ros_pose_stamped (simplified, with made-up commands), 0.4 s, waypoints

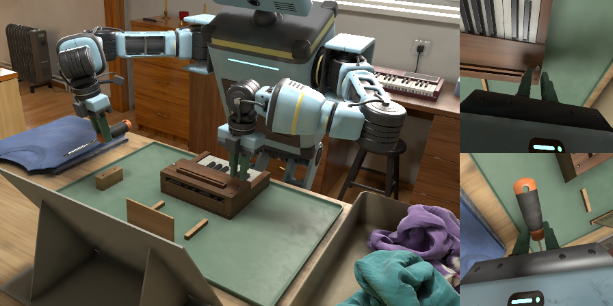R 533 -240 157, -18 16 -97, 25 96 11, 26. L 431 127 119, 0 0 -100, 9 100 0, 19. Base. Camera 1267 585 649, -77 -45 -44, -53 85 5
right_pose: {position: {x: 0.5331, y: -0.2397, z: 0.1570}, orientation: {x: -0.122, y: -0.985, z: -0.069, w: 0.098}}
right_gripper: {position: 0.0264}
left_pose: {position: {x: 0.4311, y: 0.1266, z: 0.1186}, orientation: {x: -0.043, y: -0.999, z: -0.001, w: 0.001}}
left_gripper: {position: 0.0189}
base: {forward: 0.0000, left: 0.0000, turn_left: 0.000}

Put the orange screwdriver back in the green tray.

right_pose: {position: {x: 0.5546, y: -0.2820, z: 0.0854}, orientation: {x: -0.011, y: -0.999, z: 0.000, w: 0.032}}
right_gripper: {position: 0.0004}
left_pose: {position: {x: 0.4312, y: 0.1297, z: 0.1081}, orientation: {x: -0.087, y: -0.996, z: -0.001, w: 0.001}}
base: {forward: -0.0004, left: -0.0001, turn_left: 0.000}
